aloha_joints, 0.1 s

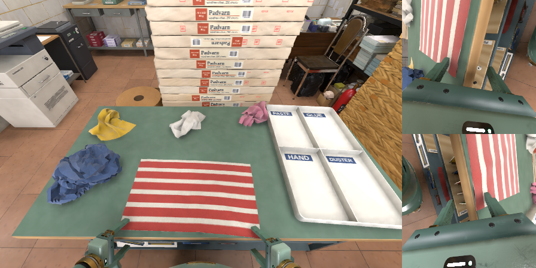R joints -36 38 -29 118 -20 -26 -21, 220 -182 808, 66 34 -67, 72 -1 70, 69. L joints 33 64 -116 114 -39 -63 59, 239 264 799, 70 -26 -67, -69 1 -72, 88. Torso joints 422. Base. Head 0 48. Camera 118 -1 1458, 67 0 -74, 0 -100 0
[0.572, 1.110, -2.024, 1.988, -0.680, -1.097, 1.028, 0.80, -0.632, 0.670, -0.509, 2.067, -0.347, -0.457, -0.373, 0.63, 0.422, 0.000, 0.000, 0.000, 0.001, 0.836]

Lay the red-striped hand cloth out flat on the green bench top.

[0.568, 1.115, -2.029, 2.001, -0.648, -1.085, 1.013, 0.72, -0.632, 0.685, -0.522, 2.076, -0.316, -0.481, -0.370, 0.59, 0.422, 0.000, 0.000, 0.000, 0.000, 0.836]
